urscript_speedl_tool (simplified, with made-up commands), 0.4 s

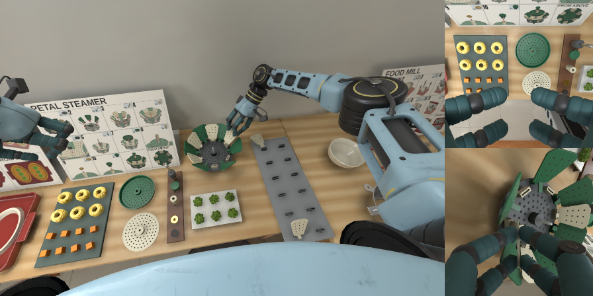R 45 530 422, -45 82 -34, -68 -57 -47, 0, tips 18 -8 130, 19 7 131, -19 7 131, -19 -8 131. L -365 318 192, 0 100 0, 99 0 15, 20, tips 19 18 109, 19 -18 109, -19 -18 109, -19 18 109. Base. Head -9 57. Camera 639, 0 84 54, 100 0 0

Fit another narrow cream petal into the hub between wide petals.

right: speedl(in_tool([-0.001, -0.005, -0.002, 0.00, 0.00, 0.00]), a=5)
right: rq_move(255)
right: set_thumb([0.000, 0.000, 0.000])
right: set_index([0.000, 0.000, 0.000])
right: set_middle([0.000, 0.000, 0.000])
right: set_ring([0.000, 0.000, 0.000])
left: speedl(in_tool([0.000, 0.000, 0.000, 0.00, 0.00, 0.00]), a=5)
left: rq_move(210)
left: set_thumb([0.000, 0.000, 0.000])
left: set_index([0.000, 0.000, 0.000])
left: set_middle([0.000, 0.000, 0.000])
left: set_ring([0.000, 0.000, 0.000])
set_base([0.000, 0.000, 0.000])
set_head([0.00, 0.00])
